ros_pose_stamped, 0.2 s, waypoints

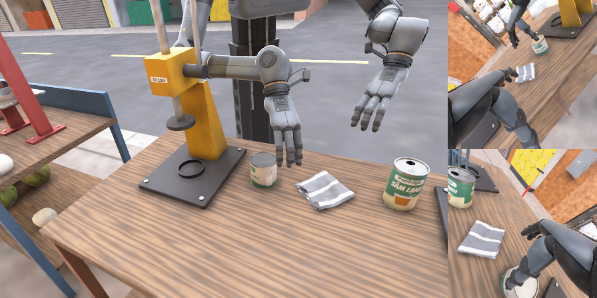R 568 -204 127, 2 0 -100, 97 -26 1, 96, tips 17 -10 123, 29 104 124, 6 105 125, -18 102 121. L 544 74 144, -4 6 -100, -47 88 7, 96, tips 17 36 107, 32 -130 106, 6 -131 108, -20 -131 104. Camera 1048 -492 502, -81 20 -55, 30 95 -10
right_pose: {position: {x: 0.5678, y: -0.2036, z: 0.1272}, orientation: {x: 0.793, y: 0.610, z: 0.006, w: 0.005}}
right_gripper: {position: 0.0960}
right_thumb: {thumb_x: 0.0165, thumb_y: -0.0100, thumb_z: 0.1227}
right_index: {index_x: 0.0289, index_y: 0.1040, index_z: 0.1241}
right_middle: {middle_x: 0.0056, middle_y: 0.1047, middle_z: 0.1248}
right_ring: {ring_x: -0.0176, ring_y: 0.1025, ring_z: 0.1209}
left_pose: {position: {x: 0.5443, y: 0.0740, z: 0.1437}, orientation: {x: 0.245, y: -0.969, z: -0.033, w: 0.015}}
left_gripper: {position: 0.0960}
left_thumb: {thumb_x: 0.0168, thumb_y: 0.0362, thumb_z: 0.1067}
left_index: {index_x: 0.0318, index_y: -0.1296, index_z: 0.1065}
left_middle: {middle_x: 0.0056, middle_y: -0.1312, middle_z: 0.1075}
left_ring: {ring_x: -0.0205, ring_y: -0.1307, ring_z: 0.1041}

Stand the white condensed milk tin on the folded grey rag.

right_pose: {position: {x: 0.5507, y: -0.2228, z: 0.1300}, orientation: {x: 0.831, y: 0.557, z: 0.001, w: 0.005}}
right_thumb: {thumb_x: 0.0165, thumb_y: -0.0133, thumb_z: 0.1223}
right_index: {index_x: 0.0289, index_y: 0.1060, index_z: 0.1231}
right_middle: {middle_x: 0.0056, middle_y: 0.1073, middle_z: 0.1247}
right_ring: {ring_x: -0.0176, ring_y: 0.1075, ring_z: 0.1209}
left_pose: {position: {x: 0.5446, y: 0.0742, z: 0.1435}, orientation: {x: 0.245, y: -0.969, z: -0.033, w: 0.015}}
left_thumb: {thumb_x: 0.0168, thumb_y: 0.0362, thumb_z: 0.1064}
left_index: {index_x: 0.0319, index_y: -0.1297, index_z: 0.1064}
left_middle: {middle_x: 0.0056, middle_y: -0.1310, middle_z: 0.1078}
left_ring: {ring_x: -0.0204, ring_y: -0.1306, ring_z: 0.1041}
